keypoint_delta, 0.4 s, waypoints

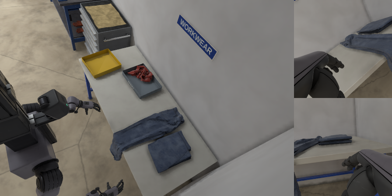R -6 1634 280, 12 69 72, 97 -24 7, 96, tips 15 -12 123, 26 105 124, 5 106 125, -16 106 121, -40 102 103. L -258 1491 837, 29 96 -4, -93 27 -26, 96, tips 15 12 123, 26 -106 124, 5 -106 125, -16 -107 122, -39 -100 104. Base. Camera 2415, 13 81 57, 99 -16 0

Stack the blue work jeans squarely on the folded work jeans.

R500510515491496500493506501t500500500i501500500m500500500r500500500l500500500 L464612491568470408527473489t500500500i500500500m500500500r500500500l500498500 B500500500
